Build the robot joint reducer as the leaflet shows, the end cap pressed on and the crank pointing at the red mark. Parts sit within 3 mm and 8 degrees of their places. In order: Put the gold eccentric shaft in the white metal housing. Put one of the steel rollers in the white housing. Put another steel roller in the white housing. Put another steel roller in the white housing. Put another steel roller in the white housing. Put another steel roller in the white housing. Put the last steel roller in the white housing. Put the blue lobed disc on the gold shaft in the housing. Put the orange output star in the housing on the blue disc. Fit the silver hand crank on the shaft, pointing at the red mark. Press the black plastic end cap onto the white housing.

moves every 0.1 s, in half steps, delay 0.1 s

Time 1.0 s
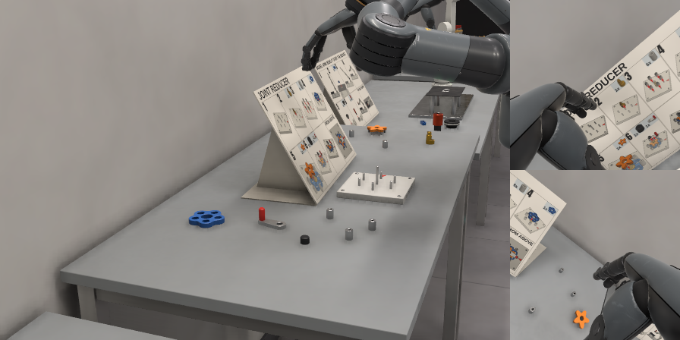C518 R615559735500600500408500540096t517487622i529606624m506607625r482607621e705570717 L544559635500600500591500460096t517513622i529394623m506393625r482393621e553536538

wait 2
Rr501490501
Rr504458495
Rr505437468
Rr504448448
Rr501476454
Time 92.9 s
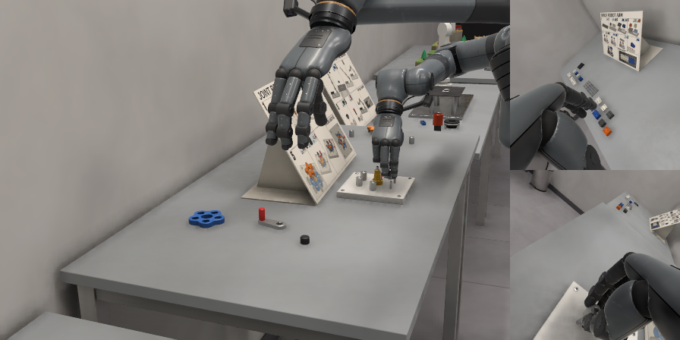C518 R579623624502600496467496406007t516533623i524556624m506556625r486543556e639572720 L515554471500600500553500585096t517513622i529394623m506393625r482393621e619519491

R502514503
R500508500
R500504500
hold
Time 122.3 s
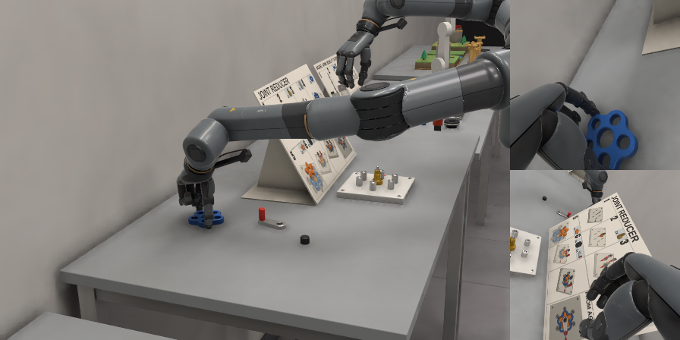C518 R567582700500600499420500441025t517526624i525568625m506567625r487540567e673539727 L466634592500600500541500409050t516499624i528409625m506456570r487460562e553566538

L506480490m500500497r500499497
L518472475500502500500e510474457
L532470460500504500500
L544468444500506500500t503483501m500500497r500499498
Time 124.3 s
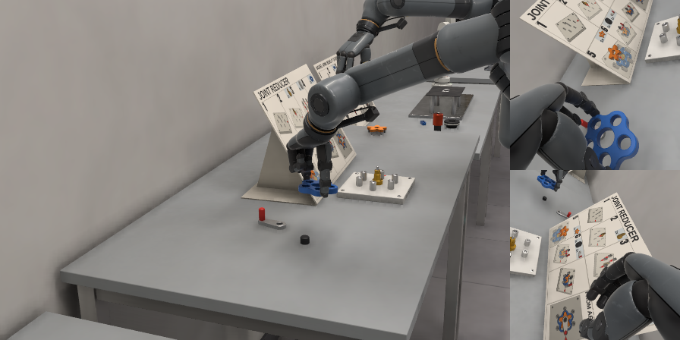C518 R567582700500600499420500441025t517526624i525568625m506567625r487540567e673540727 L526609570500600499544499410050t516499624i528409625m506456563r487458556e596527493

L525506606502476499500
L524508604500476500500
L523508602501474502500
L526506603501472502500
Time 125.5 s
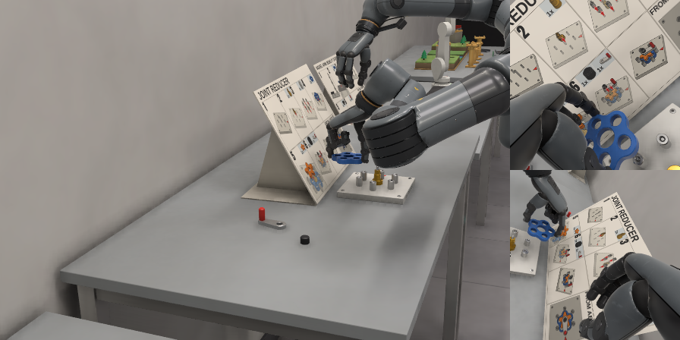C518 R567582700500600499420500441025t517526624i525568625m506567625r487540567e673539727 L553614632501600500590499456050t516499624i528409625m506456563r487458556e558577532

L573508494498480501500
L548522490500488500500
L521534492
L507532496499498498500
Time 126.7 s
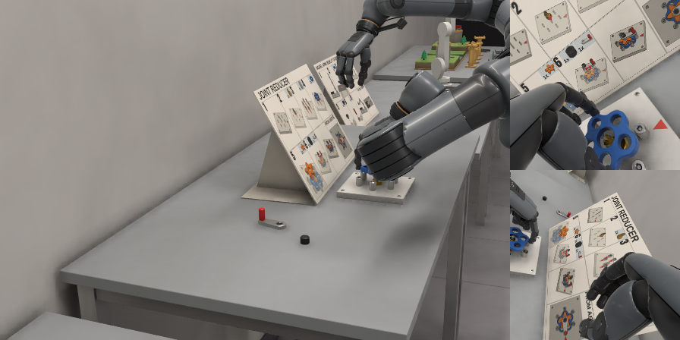C518 R567582700500600499420500441025t517526624i525568625m506567625r487540567e673539727 L570622633501600501596499472050t517499624i528409625m506455563r486457556e559586542

L501514502508498498500
L500516500
L500516500e500498496
L500510500
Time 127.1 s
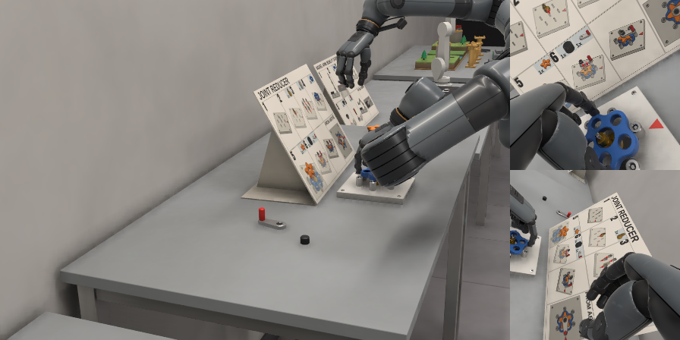C518 R567582700500600499420500441025t517526624i525568625m506567625r487540567e673539727 L570625633502600505596499473050t517499624i528409625m506455563r486457556e560587539

hold
hold
hold
L500492500
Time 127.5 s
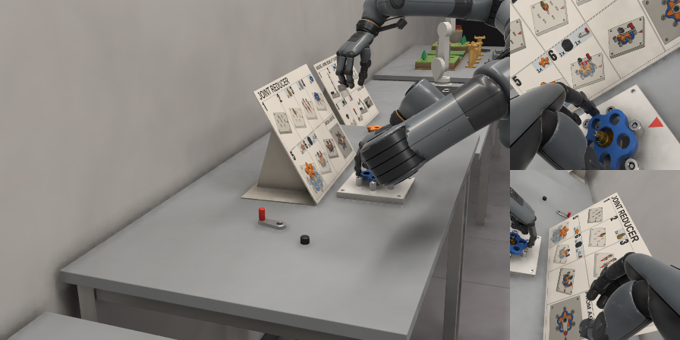C518 R567582700500600499420500441025t517526624i525568625m506567625r487540567e673539727 L570626633502600505596500473050t517499624i528409625m506455563r486457556e560587539

L500486500
L500484500
L500488500
hold
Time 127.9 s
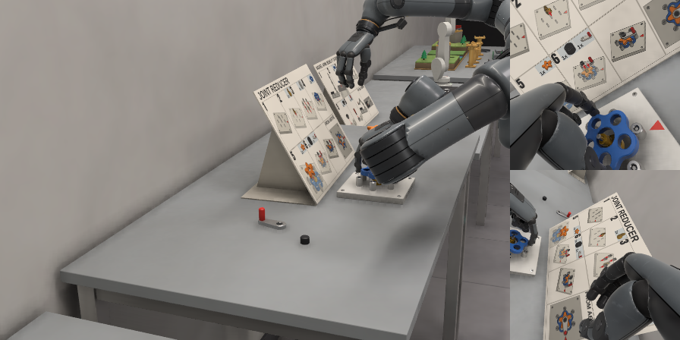C518 R567582700500600499420500441025t517526624i525568625m506567625r487540567e673539727 L570624633502600506596499473050t517499624i528409625m506455563r486457556e560586539

hold
L502498499
hold
L500500500
L498506501
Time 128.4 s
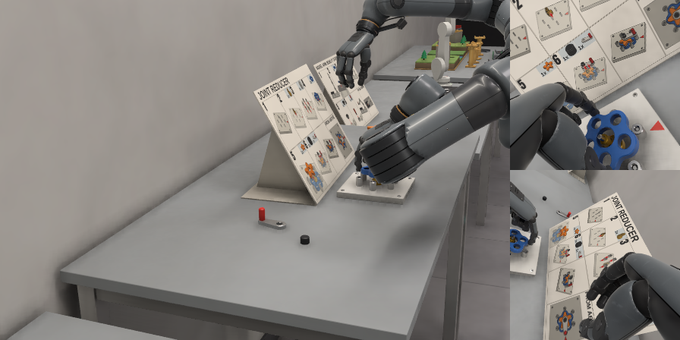C518 R567582700500600499420500441025t517526624i525568625m506567625r487540567e673539727 L570623633502600505596499473050t517499624i528409625m506455563r486457556e559586540

L500512500497500499500
L500514500
L500512500
hold
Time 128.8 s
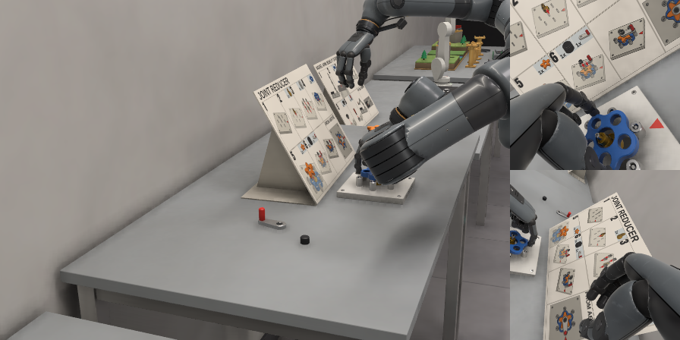C518 R567582700500600499420500441025t517526624i525568625m506567625r487540567e673539727 L570625633502600504596499473050t517499624i528409625m506455563r486457556e560587540

L500502500
hold
hold
L501500502497502502500
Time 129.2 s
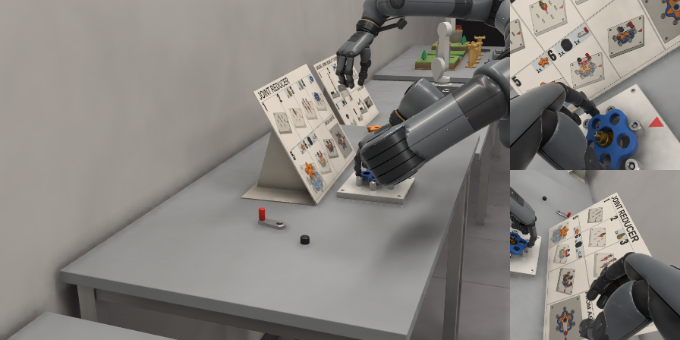C518 R567582700500600499420500441025t517526624i525568625m506567625r487540567e673539727 L570626633502600504596499473050t517499624i528409625m506455563r486457556e560587540

L501498502495502503500
L501500502493500504500
L501502502490500503500
L501506502492500502500
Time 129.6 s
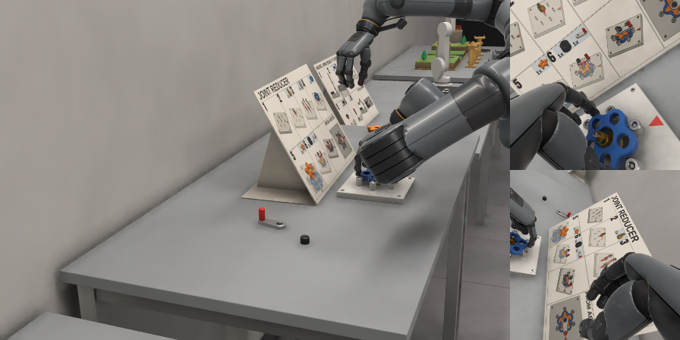C518 R567582700500600499420500441025t517526624i525568625m506567625r487540567e673539727 L570626633501600501596500472050t517499624i528409625m506455563r486457556e559587542

L501512502497500502500
L500516500498500501500
L500518500t502487500i499512500
L500512500t500496500i499504500
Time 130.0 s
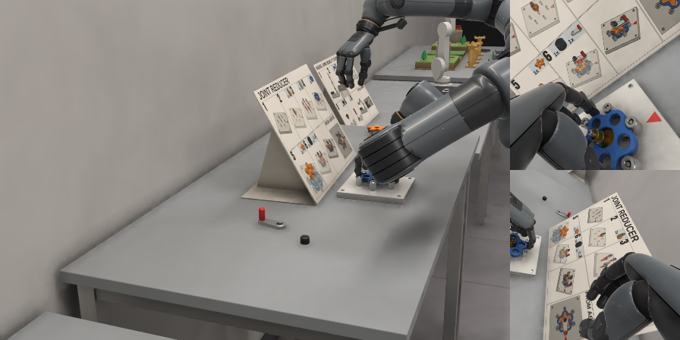C518 R567582700500600499420500441025t517526624i525568625m506567625r487540567e673539727 L570629633499600497596500472050t517499624i528409625m506455563r486457556e559588544

L500506500t500501500i500499500
Lt500501500i500499500
Lt500501500i500498500
Lt500502500i500498500
Lt500505500i500494500m500500502r500501502
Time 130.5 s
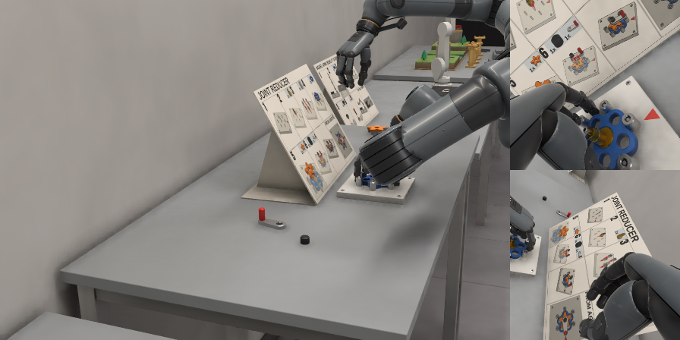C518 R567582700500600499420500441025t517526624i525568625m506567625r487540567e673539727 L570630633499600497596500472054t517501624i528407625m506455563r486457556e560588544

Lt500506500m500501506r500501505
Lt500504500m500502507r500503506
Li500499500m500501507r500502506
Rt500496501i501506502m500497498 Lm500500505r500501505
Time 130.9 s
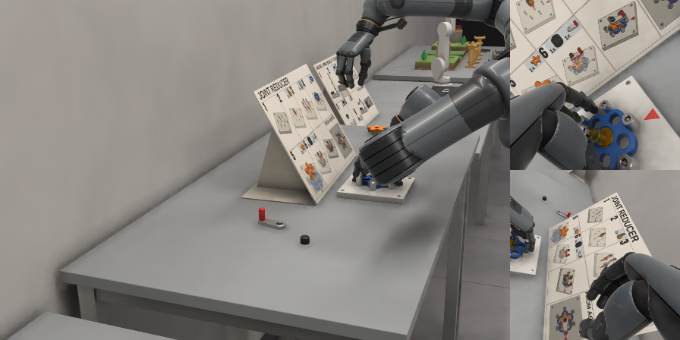C518 R567582700500600499420500441025t517526624i525568625m506567625r487540567e673539727 L570630633499600497596500472062t516508623i528401625m506457570r487459562e560588544

Rt500484502i502518503m500485486 Lm500499504r500500504
Rt500471501i503528501m500477468
Rt500467497i503530497m500483462
Rt500476496i502520496m500492467
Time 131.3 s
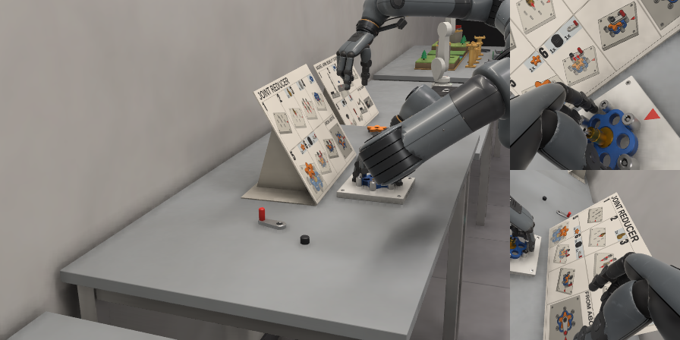C518 R567582700500600499420500441048t517505626i528591627m506547601r487540567e673539727 L570630633499600497596500472062t516507624i528401625m506456574r487460566e560588544

Rm500498484
Rm500498493
Rm500500496
R501500502t500503501i500497501m500501497 L500498500
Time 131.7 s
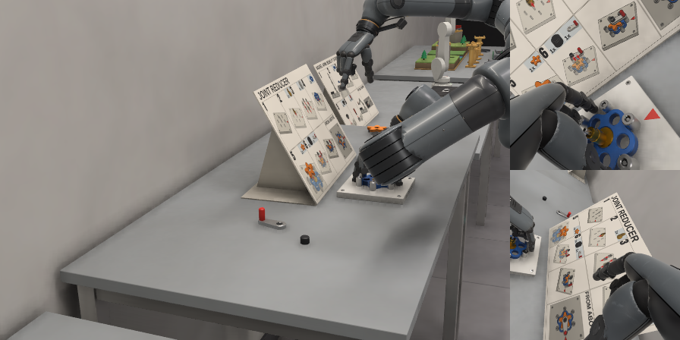C518 R567582700500600499420500441070t517488622i529605624m506543577r487540567e673539727 L570630633499600497596500472063t516507624i528401625m506456575r487460566e560588544

R504504511500502500500t500509501i499492501 L500486500
R509510523t500511501i499489501 L499472498e493486504
R514516536500504500500t500511501i499488500 L489458493500494500500
R519522549500506500500t500511500i499489500 L475450485500488500500
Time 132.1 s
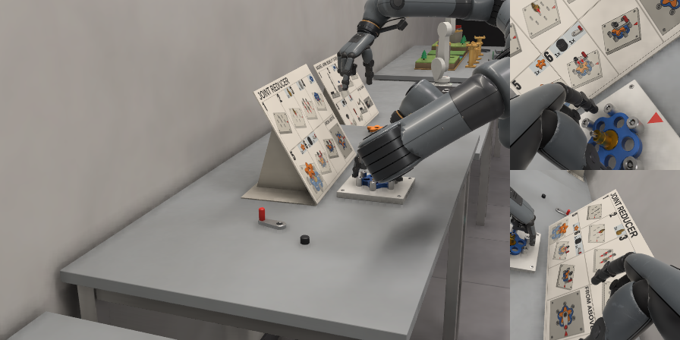C518 R568584703500600499419499442056t517497623i528595625m506544575r487540567e674539727 L569626633499600497596500473063t516507624i528401625m506456575r487460566e559587544

R526528564500510500500t500512500i499489500 L452450470500482500500
R529532576500510500500t500505500i500497500 L431452457500476500500
R532536581500512500500i500499500 L422456446500474500500e500468449
R533542587500512500500t499500500i500499500 L416458440501472502500e502464445
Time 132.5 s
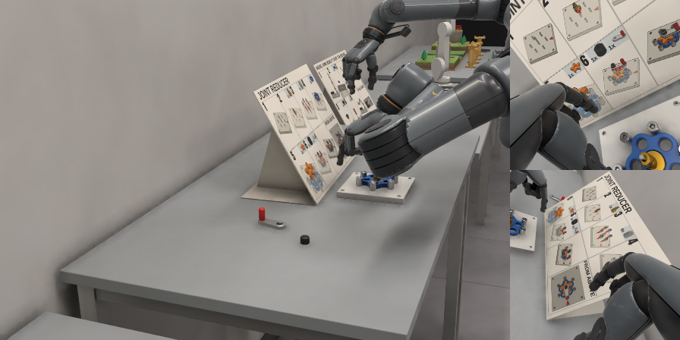C518 R573590718500600499415499447040t517508624i527585625m506544575r487540567e680538725 L558615626500600497599500488063t516507624i528401625m506456575r487460566e558583539

R536542588502512499500t500506500i499493500m500500499r500500499 L419462437501472502500e507468445
R537544590502512499500t500501500i500498500m500500501r500500501 L418466432500472500500e511470445
R534544589500512500500i500499500m500500501r500500501 L423470429500474500500e516468444
R533544587500512500500t500501500r500500501 L427470423501472502500
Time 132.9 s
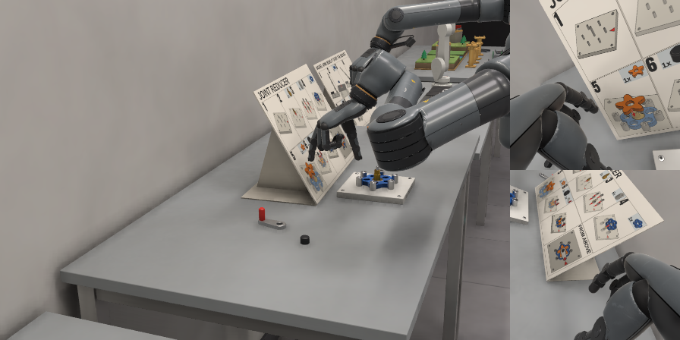C518 R581600738500600499410499456037t517510624i527581625m506544575r487540567e684537724 L540608611500600498600500509063t516507624i528401625m506456575r487460566e560576526

R535546586499512498500t500501500 L429474419501472502500
R535548586500512500500r500500499 L431476415500472500500
R531548584502512499500m500500499 L439478413498472501500
R531550579502512499500 L443482411498474501500e531460447
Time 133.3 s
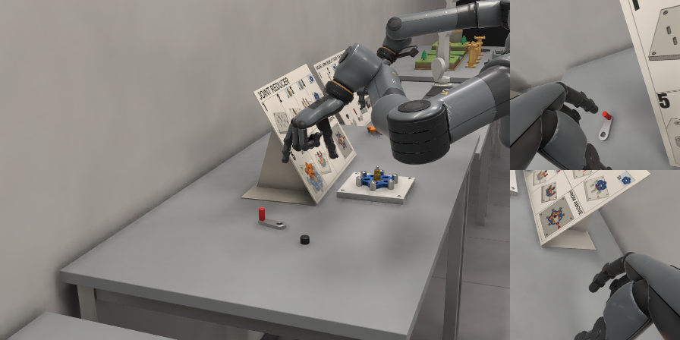C518 R588610757500600499407499464037t517510624i527582625m506544575r487540567e684540725 L525602593501600499596500529063t516507624i528401625m506456575r487460566e565569514

R527548570500512500500 L450490416500476500500
R524544560500510500500 L457494423500478500500
R517538545502508499500e484518505 L468502438501482502500
R514534531502506499500e486510504 L476508451501486502500
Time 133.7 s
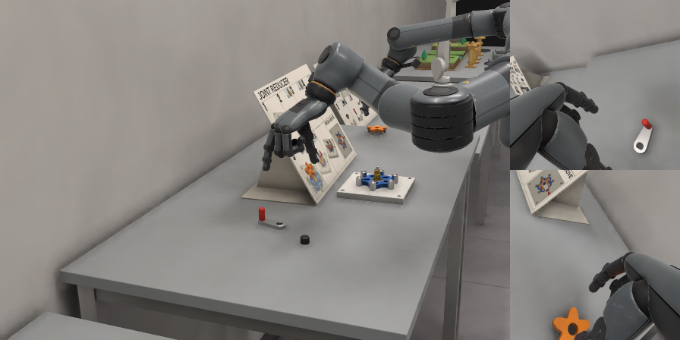C518 R593620771500600498404499471037t517510624i527582625m506544575r487540566e681546727 L515600576500600500589500545063t516507624i528401625m506456575r487460566e571562504

R507526519 L486514469500490500500
R503518510500502500500 L493514483498494501500
R502510503 L497510495
hold
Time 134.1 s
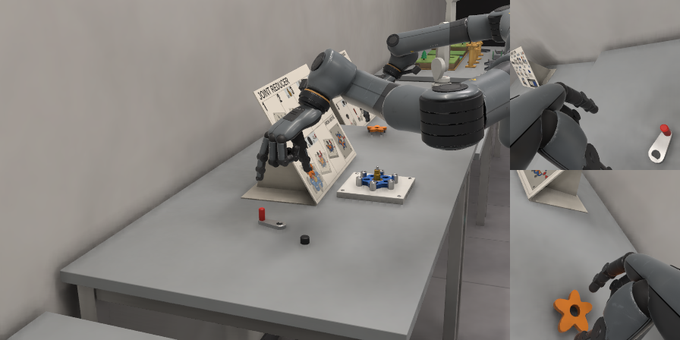C518 R595625775500600498403500474037t517510624i527582625m506544575r487540566e678549727 L512603570500600499586500551063t516507624i528401625m506456575r487460566e574560501

hold
hold
hold
R496508500501502502500
R493518500t500502500i500497500
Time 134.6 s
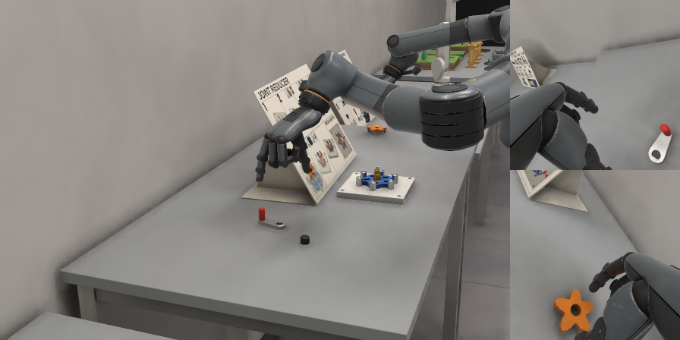C518 R595625775500600499403500474037t517510624i527582625m506544575r487540566e678549727 L512603570500600499586501551063t516507624i528401625m506456575r487460566e574560501

R494526497t500504500i499495500
R495528499502502499500
R497526499t500504500i499495500
R500520500500500500500t500503500i499495500
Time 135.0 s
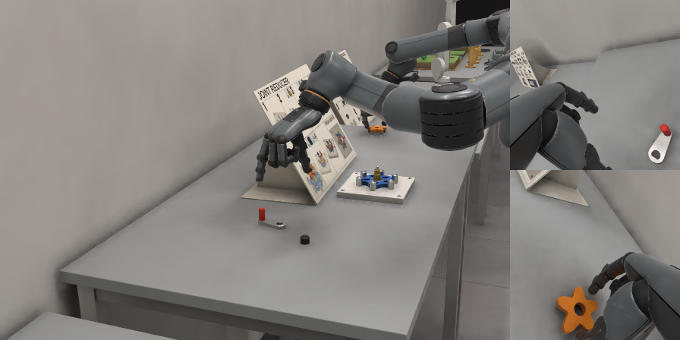C518 R593631775500600499403500475031t517513624i526577625m506544575r487540566e677551728 L512603570500600499586501551063t516507624i528401625m506456575r487460566e574560501

Rt500503500i499494500
Rt500504500i499494500
Rt500504500i499494500
Rt500504500i499494500
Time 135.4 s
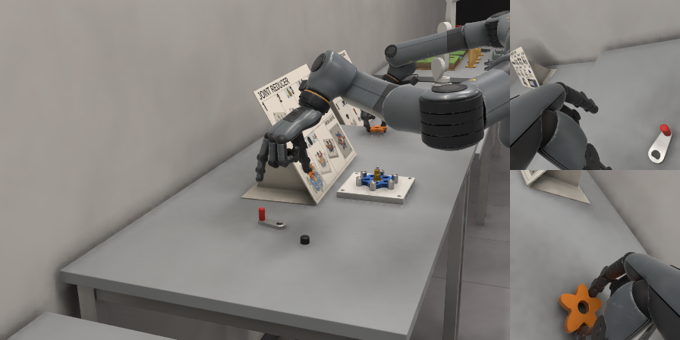C518 R593633775500600499403500475023t517517624i526570625m506544575r487540566e676553728 L512603570500600499586501551063t516507624i528401625m506456575r487460566e574560501

Rt500501500i500496500
R500500500t501505499i500495498
Rt501509498i499492497m500500497r500500497
Rt501513498i499489497
R501498497i499489497m500500497r500500497
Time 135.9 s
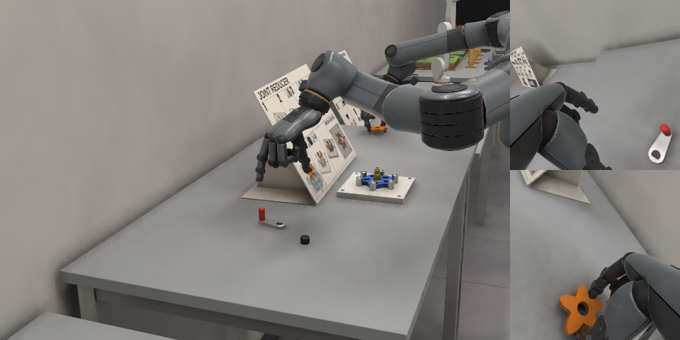C518 R593633775500600499403500475021t517518623i525567625m506544574r487540566e676553728 L512603570500600499586501551063t516507624i528401625m506456575r487460566e574560501

R500490493t501513498i499488497m500500497r500500497
R499482487t502513498i499487497m500500497r500500497
R497480467500498500500i499487496m500500497r500500497
R494484443500496500500m500500497r500500497
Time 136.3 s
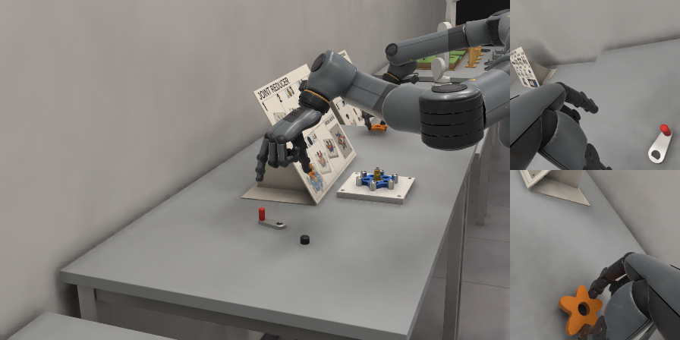C518 R593631773500600499403500475020t515520623i525567625m506544570r487540562e678551728 L512603570500600499586501551063t516507624i528401625m506456575r487460566e574560501

R490486424500496500500t503514498i499487496m500500497
R488488409500494500500t504516497i499486496m500500497r500501498
R488490400500494500500i499485496m500500497r500501498
R485492395500494500500
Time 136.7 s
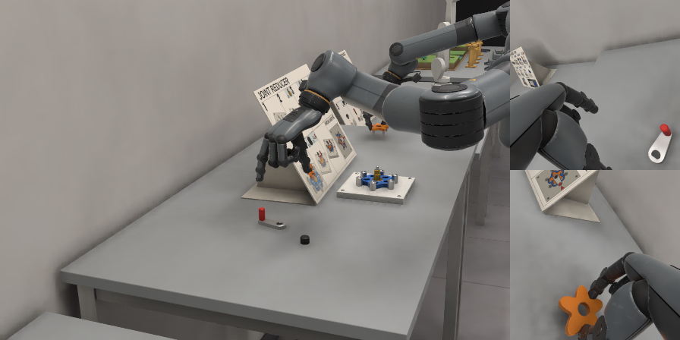C518 R592628758500600500404500472020t516519623i525566625m506544566r487541559e684544726 L512603570500600499586501551063t516507624i528401625m506456575r487460566e574560501

R484492394500492500500t503516497m500501498r500501499
R482492395498492501500
R479492394498492501500
R478492395500492500500
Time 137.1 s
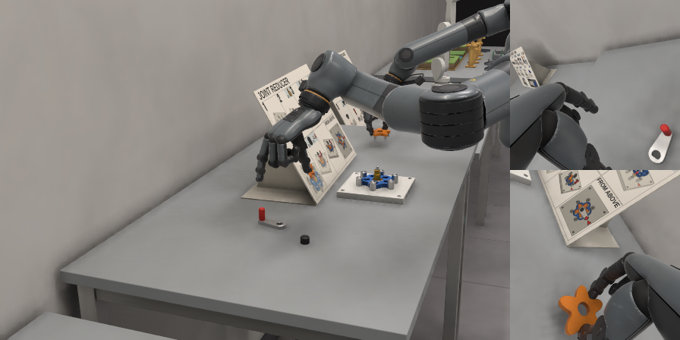C518 R588626735500600500406500467020t516520623i525567625m506545563r487542557e688539724 L512603570500600499586501551063t516507624i528401625m506456575r487460566e574560501

R476492396500492500500
R475492394500492500500
R473492395498490501500
R470494397498490501500e469522511
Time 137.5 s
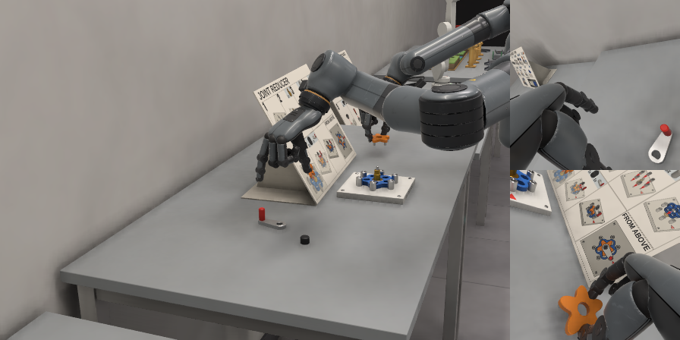C518 R583624711500600500408500461020t516520623i525567625m506545563r487542557e687540724 L512603570500600499586501551063t516507624i528401625m506456575r487460566e574560501

R467492396500490500500
R463490399500488500500
R460490401498488501500
R456488401498486501500
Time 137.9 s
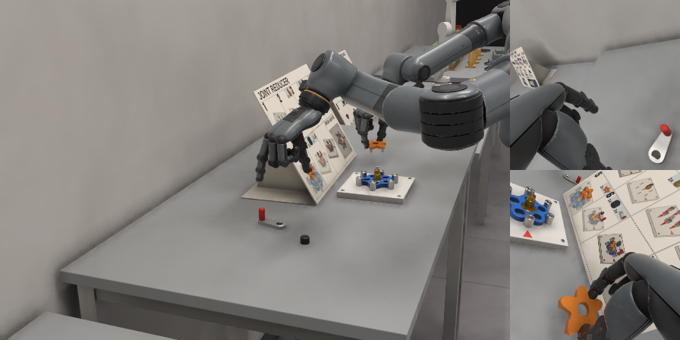C518 R576623689500600500411500454020t516520623i525567625m506545563r487542557e679547727 L512603570500600499586501551063t516507624i528401625m506456575r487460566e574560501

R451486406500484500500
R448484408500482500500
R446476409498482501500
R453470412498482501500e412520485
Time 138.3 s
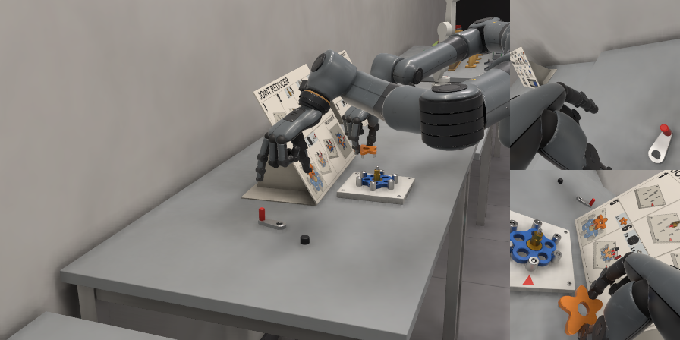C518 R566620668500600500418500443020t516520623i525567625m506545563r487542557e662558728 L512603570500600499586501551063t516507624i528401625m506456575r487460566e574560501

R484472410500488500500
R518480408501494502500
R534490415499498503500
R534502427498502501500
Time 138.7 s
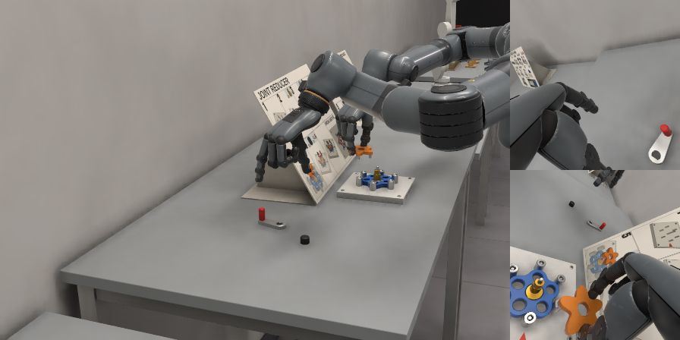C518 R562614648500600500423500436020t516520623i525567625m506545563r487542557e647562725 L512603570500600499586500551063t516507624i528401625m506456575r487460566e574560501

R527518447
R516526468
R509526483
R503520494
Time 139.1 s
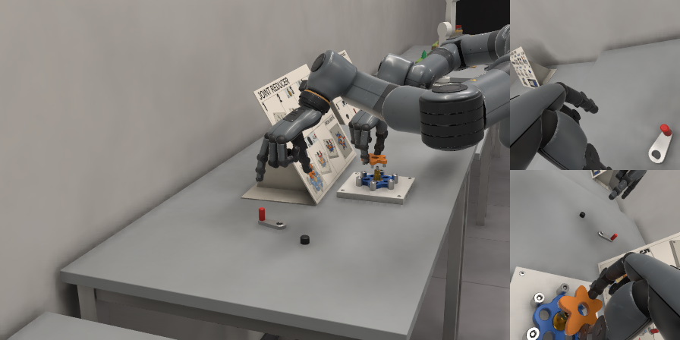C518 R568617636500600499423500437020t516520623i525567625m506545563r487542557e644568723 L512603570500600499586501551063t516507624i528401625m506456575r487460566e574560501

R500512500
hold
hold
hold
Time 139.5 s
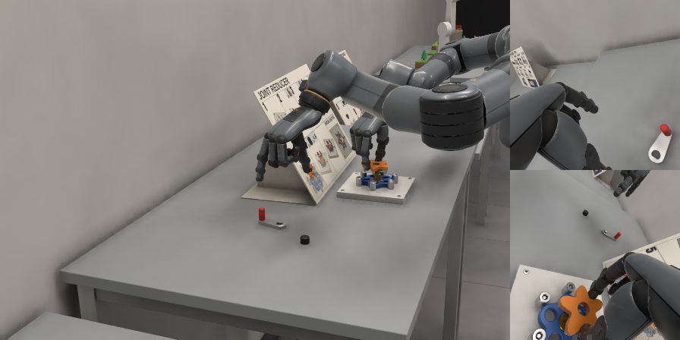C518 R568620635500600499423499436020t516520623i525567625m506545563r487542557e644570722 L512603570500600499586501551063t516507624i528401625m506456575r487460566e574560501

R503502501497502499500
R505506501496502498500
R505512501495502496500
R503516501495500496500
R501522502
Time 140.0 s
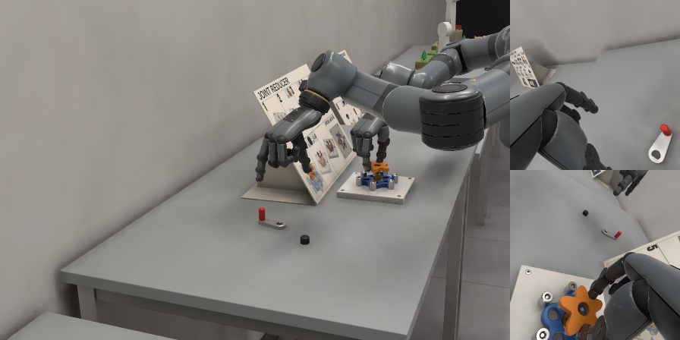C518 R569621636502600497422499437020t516520623i525567625m506545563r487542557e645571722 L512603570500600499586501551063t516507624i528401625m506456575r487460566e574560501

R500524500
R500520500
R500516500
Rt504516497i498484495r500501499
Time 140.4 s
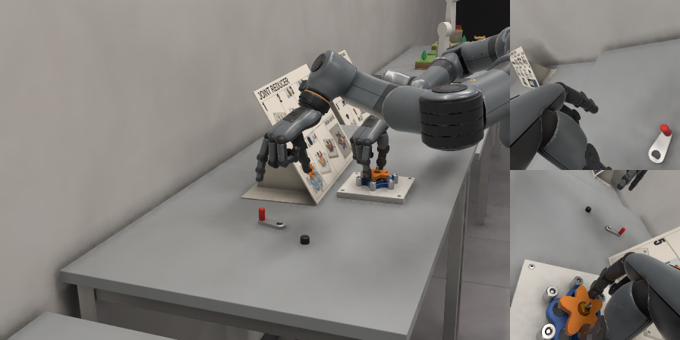C518 R569626636503600495422499437020t516520623i525567625m506545563r487542557e645573722 L512603570500600499586501551063t516507624i528401625m506456575r487460566e574560501

R500502500
hold
hold
Rt501508499i499492498
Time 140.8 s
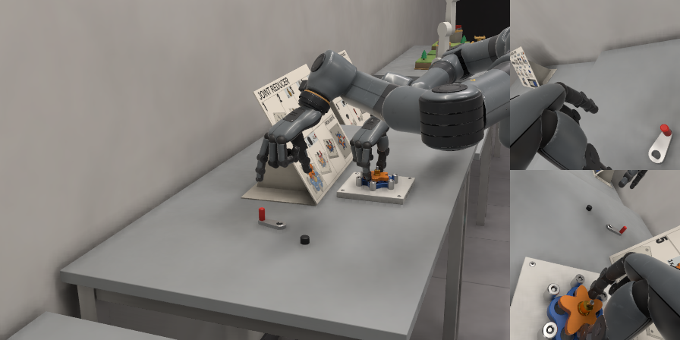C518 R569627636503600495422499437020t517519623i525567625m506545563r486543556e645574722 L512603570500600499586501551063t516507624i528401625m506456575r487460566e574560501

Rt499500500i500499500
R500498500t500499500i500501500
Rt500499500i500502500
Rt500498500i500502500
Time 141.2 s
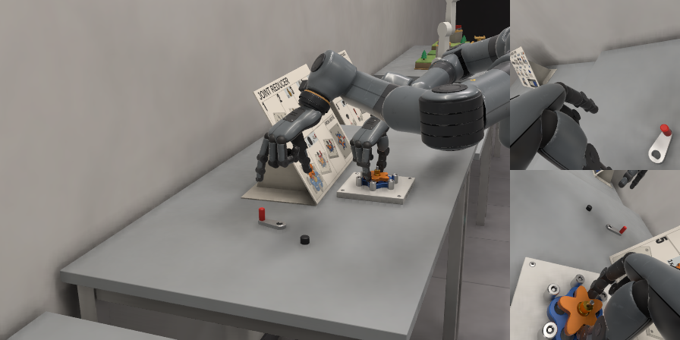C518 R569627636503600495422499437023t516518624i525568625m506545563r486543556e645574722 L512603570500600499586501551063t516507624i528401625m506456575r487460566e574560501

Rt500498500i500502500
Rt501495500i501507500m500499504r500498504
Ri501506500m500498507r500499505
Rm500499508r500499505
